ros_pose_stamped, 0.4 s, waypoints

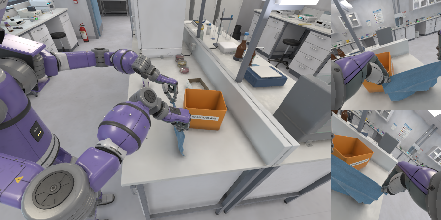R 601 -45 210, 20 0 -98, 98 0 20, 0, tips 15 39 125, 17 53 126, 6 45 63, -10 43 56. L 600 146 211, 21 -34 -92, -98 -7 -20, 0, tips 16 -39 125, 16 -53 126, 6 -45 63, -10 -43 56. Camera 474 -427 673, 11 73 -68, 99 -13 2
right_pose: {position: {x: 0.6007, y: -0.0450, z: 0.2104}, orientation: {x: 0.703, y: 0.704, z: 0.073, w: 0.073}}
right_gripper: {position: 0.0000}
right_thumb: {thumb_x: 0.0150, thumb_y: 0.0391, thumb_z: 0.1250}
right_index: {index_x: 0.0167, index_y: 0.0525, index_z: 0.1259}
right_middle: {middle_x: 0.0063, middle_y: 0.0452, middle_z: 0.0625}
right_ring: {ring_x: -0.0099, ring_y: 0.0426, ring_z: 0.0562}
left_pose: {position: {x: 0.6002, y: 0.1463, z: 0.2107}, orientation: {x: 0.704, y: -0.681, z: 0.196, w: 0.048}}
left_gripper: {position: 0.0000}
left_thumb: {thumb_x: 0.0158, thumb_y: -0.0391, thumb_z: 0.1251}
left_index: {index_x: 0.0163, index_y: -0.0525, index_z: 0.1259}
left_middle: {middle_x: 0.0060, middle_y: -0.0451, middle_z: 0.0626}
left_ring: {ring_x: -0.0100, ring_y: -0.0431, ring_z: 0.0559}

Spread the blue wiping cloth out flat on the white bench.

right_pose: {position: {x: 0.5498, y: -0.0483, z: 0.1704}, orientation: {x: 0.704, y: 0.704, z: 0.068, w: 0.068}}
right_thumb: {thumb_x: 0.0157, thumb_y: 0.0535, thumb_z: 0.1197}
right_index: {index_x: 0.0190, index_y: 0.0379, index_z: 0.1205}
right_middle: {middle_x: 0.0063, middle_y: 0.0445, middle_z: 0.0627}
right_ring: {ring_x: -0.0099, ring_y: 0.0421, ring_z: 0.0562}
left_pose: {position: {x: 0.5493, y: 0.1430, z: 0.1707}, orientation: {x: 0.704, y: -0.681, z: 0.197, w: 0.049}}
left_thumb: {thumb_x: 0.0160, thumb_y: -0.0545, thumb_z: 0.1196}
left_index: {index_x: 0.0184, index_y: -0.0379, index_z: 0.1205}
left_middle: {middle_x: 0.0060, middle_y: -0.0449, middle_z: 0.0632}
left_ring: {ring_x: -0.0100, ring_y: -0.0432, ring_z: 0.0559}
